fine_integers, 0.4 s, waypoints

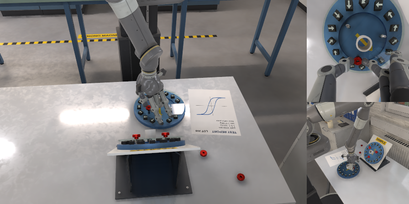R 362 -30 796, 0 -1 -100, 84 54 0, 20, tips 0 -23 175, 30 103 173, 0 21 177, -30 104 173. Base. Camera 1176 -184 1600, -71 15 -69, 20 98 1
36248,-3017,79574,15040,27540,-81,2032,0,-2308,17530,3034,10341,17311,0,2054,17700,-3034,10366,17296,0,0,0

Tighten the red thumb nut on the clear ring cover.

36354,-3050,79639,23555,20831,-18,555,0,-957,17050,3034,10867,16909,0,282,16997,-3034,10907,16910,7,0,3
